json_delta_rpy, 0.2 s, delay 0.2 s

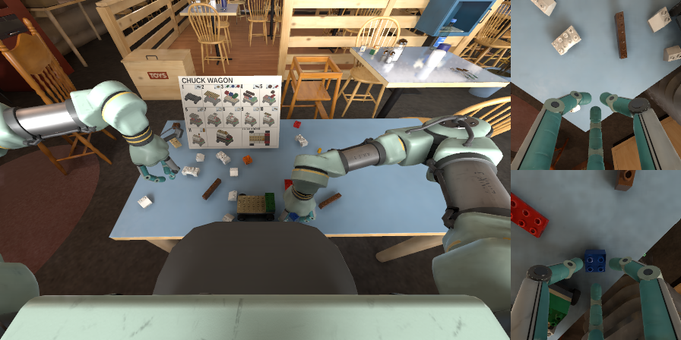R 335 -126 750, -1 0 -100, -99 -11 1, 45, tips 0 -31 147, 27 16 147, -26 16 147. L 420 280 861, 0 0 -100, -23 -97 0, 16, tips 0 16 146, 14 -8 146, -13 -8 147. Base. Head 0 52. Camera 101 1 1292, 62 0 -79, 0 -100 0

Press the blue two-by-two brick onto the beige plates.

{"right": {"position": {"x": 0.0, "y": 0.2, "z": -0.3}}}
